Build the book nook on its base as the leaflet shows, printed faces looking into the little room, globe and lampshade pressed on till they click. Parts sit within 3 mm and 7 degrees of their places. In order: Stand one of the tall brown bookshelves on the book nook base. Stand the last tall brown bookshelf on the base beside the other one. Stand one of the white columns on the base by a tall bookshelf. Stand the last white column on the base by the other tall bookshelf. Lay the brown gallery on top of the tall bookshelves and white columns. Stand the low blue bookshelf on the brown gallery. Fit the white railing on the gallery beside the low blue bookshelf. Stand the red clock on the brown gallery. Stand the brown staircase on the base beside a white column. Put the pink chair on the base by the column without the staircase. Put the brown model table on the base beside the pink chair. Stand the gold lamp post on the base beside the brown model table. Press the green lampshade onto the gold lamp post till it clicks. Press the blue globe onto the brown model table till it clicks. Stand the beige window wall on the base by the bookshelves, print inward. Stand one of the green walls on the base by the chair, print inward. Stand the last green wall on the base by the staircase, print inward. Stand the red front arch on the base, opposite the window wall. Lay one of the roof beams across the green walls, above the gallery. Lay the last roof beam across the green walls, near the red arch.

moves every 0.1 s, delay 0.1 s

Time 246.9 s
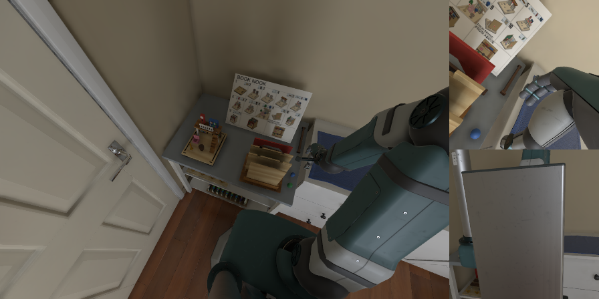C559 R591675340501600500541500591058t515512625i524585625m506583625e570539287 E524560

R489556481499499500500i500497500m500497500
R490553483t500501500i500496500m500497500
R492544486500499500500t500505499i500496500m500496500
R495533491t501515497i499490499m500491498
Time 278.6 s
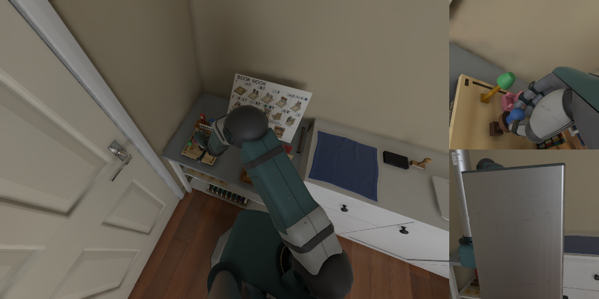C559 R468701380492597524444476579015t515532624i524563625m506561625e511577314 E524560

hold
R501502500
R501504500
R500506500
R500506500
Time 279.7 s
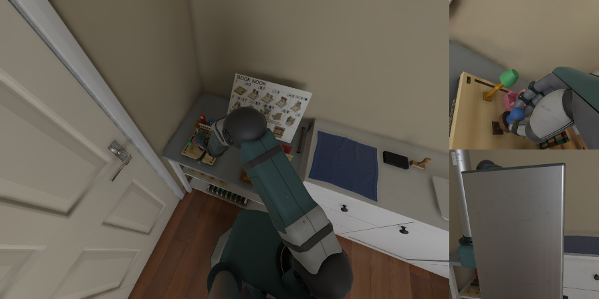C559 R467703381492597524444476579016t515531624i524563626m506561625e511579314 E524560

Rt500495500i500505500m500506500
Rt500489500i500511500m500512501
Rt500491500i500508500m500509501
hold
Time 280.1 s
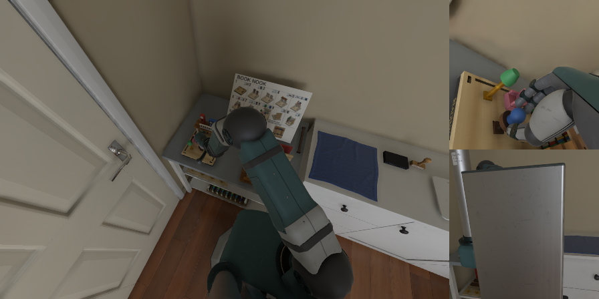C559 R468703381492597524444476579032t515524624i524571626m506570625e511579314 E524560

Rt501499500m501501500
Ri500499500
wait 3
R500498500
R500492500
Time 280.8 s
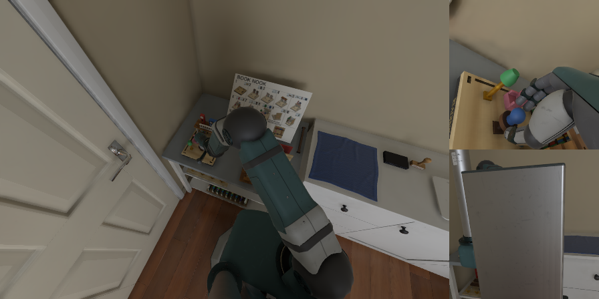C559 R468703381492597524444476579037t515521624i524573626m507573625e511579314 E524560

R501484499
R506471495497503502500
R512461491494507504500
R522462482489513508500
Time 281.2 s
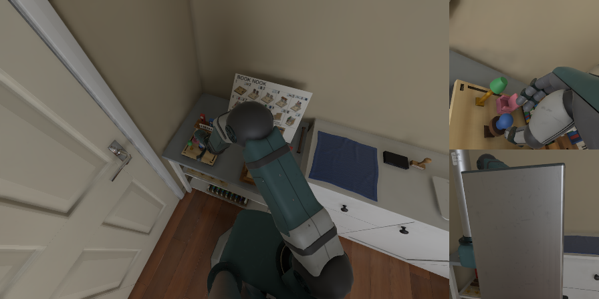C559 R469693379491597521447477582037t515521624i524573626m507573625e513573312 E524560

R531469474485519511500
R535475472483522512500
R536480472483523512500
R535482471484524512500
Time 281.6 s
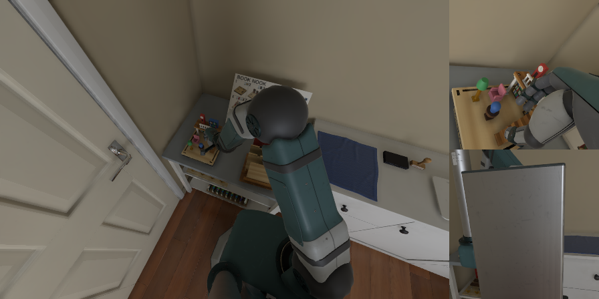C559 R482680368478597505476490596037t515521624i524573626m507573625e521556304 E524560

R535482472484525511500
R535483473485525510500
R535483473486525510500
R535483474486526510500
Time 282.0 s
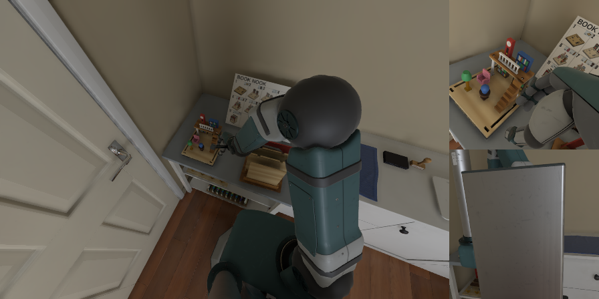C559 R496672355461592495512511599037t515521624i524573626m507573625e531545294 E524560

R535484476487527509500
R535484478487527509500
R535484481488527508500
R535485483489528508500
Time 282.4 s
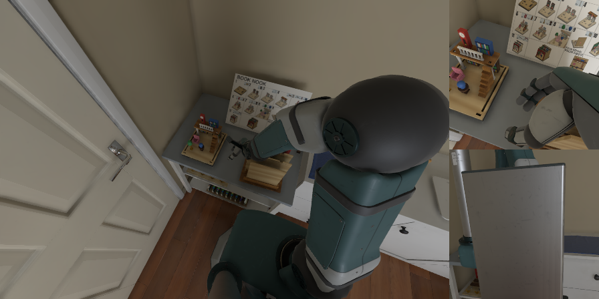C559 R510665345446584497546533582037t515521624i524573626m507573625e539536282 E524560

R536485485490528508500
R536485488490528507500
R536486490490529507500
R537486492491529506500
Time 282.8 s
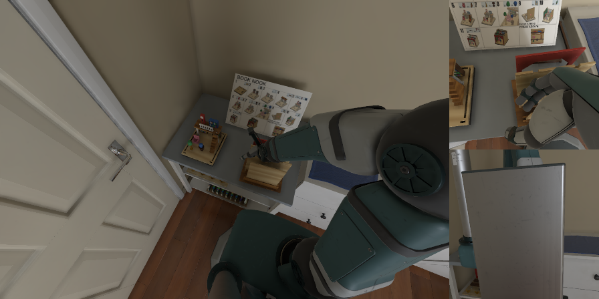C559 R524658339438577510570550550037t515521624i524573626m507573625e547531270 E524560

R537486493492529506500
R537487494492529506500
R538487496492530505500
R538487497493530505500
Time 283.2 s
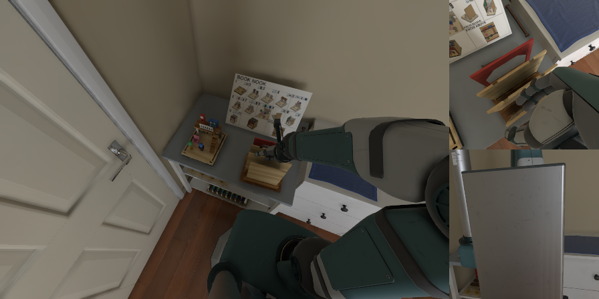C559 R539652336439574529579561510037t515521624i524573626m507573625e551528260 E524560

R538487497493530505500
R539487497493530505500
R539487497493530504500
R539487497494530504500
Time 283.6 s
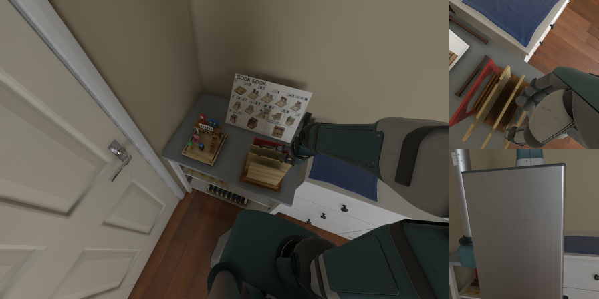C559 R555646336451573547569566470037t515521624i524573626m507573625e552528254 E524560

R539487497494530504500
R539488497494530504500
R538490497494530504500
R538494497494530503500
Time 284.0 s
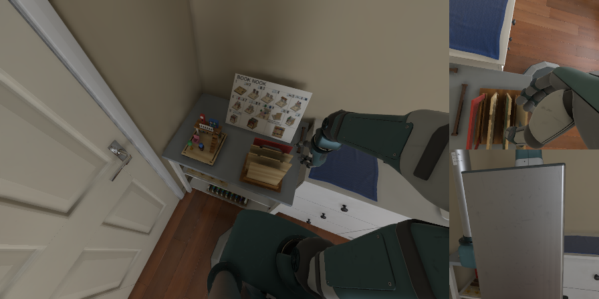C559 R572641334470576558544565438037t515521624i524573626m507573625e553527253 E524560

R536499496494529503500
R527509497495522502500
R518516499497514501500
R509512500499507500500
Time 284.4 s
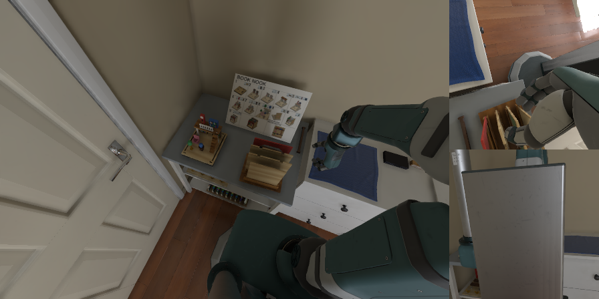C559 R586642333489580559515561422037t515521624i524573626m507573625e556528259 E524560

hold
hold
R500500500500500500500
B499500500
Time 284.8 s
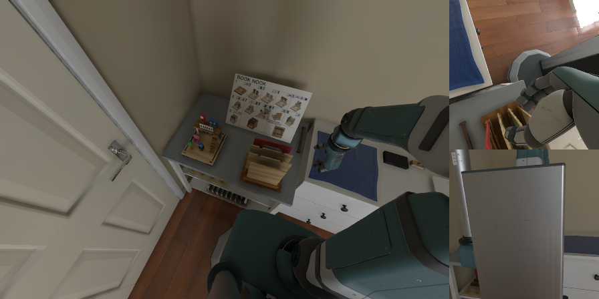C559 R587644333491580560512560421037t515521624i524573626m507573625e558529262 E524560

B491500500
B480500500
B473500500
R499499497 B478500500
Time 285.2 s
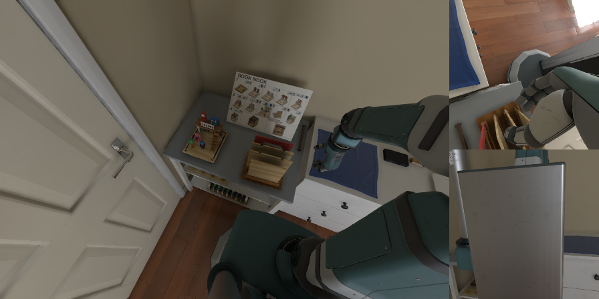C559 R587645333491580559512560421037t515521624i524573626m507573625e558529263 E524560

B490500500
B499500496
B501500490
B500500483
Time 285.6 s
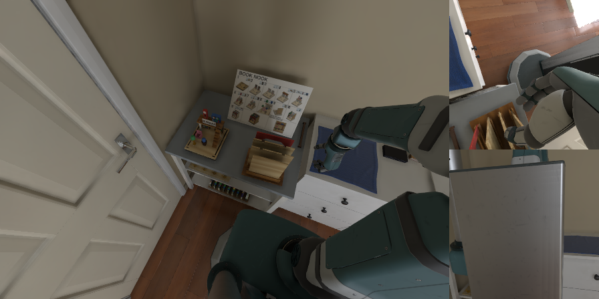C559 R587645333491580559512560421037t515521624i524573626m507573625e557529261 E524560

B500500476
R501500500 B500500469
B500500464
B500500459
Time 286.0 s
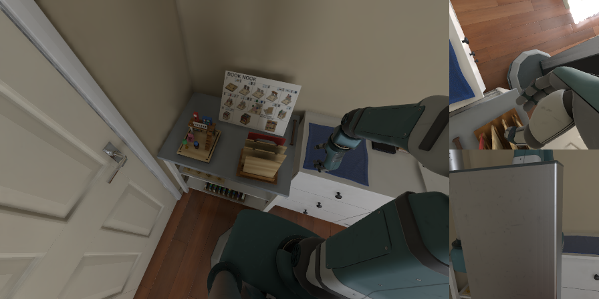C559 R587645333491580559512560421037t515521624i524573626m507573625e557529261 E524560

B500500453
B500500448
B500500442
B500500438
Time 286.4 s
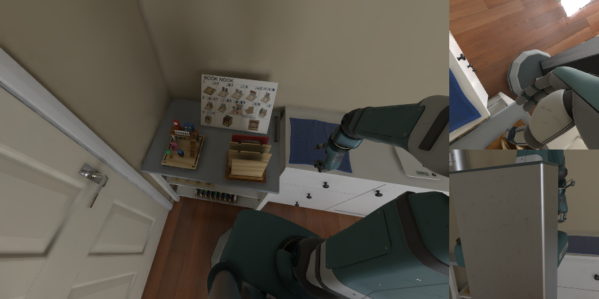C559 R587645333491580559512560421037t515521624i524573626m507573625e557529262 E524560

B500500434
B500500431
R501500500 B500500427
B500500423
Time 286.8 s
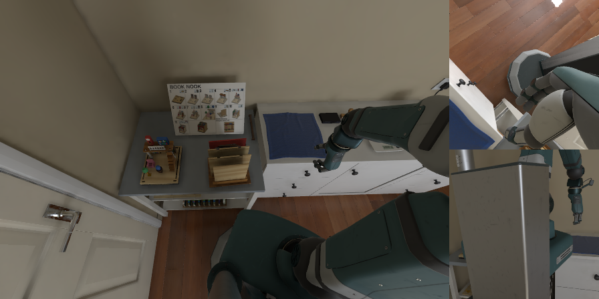C559 R587645333491580559512560421037t515521624i524573626m507573625e557529262 E524560

R500500499500501500500 B500500421
B500500419
R500500500 B500500418
B500500416
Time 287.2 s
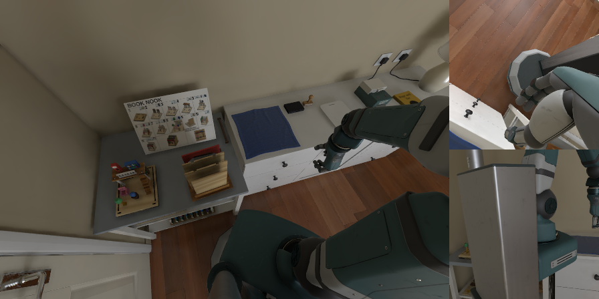C559 R587645333491580560511560421037t515521624i524573626m507573625e557529262 E524560

B500500416
B500500416
B500500416
B500500417
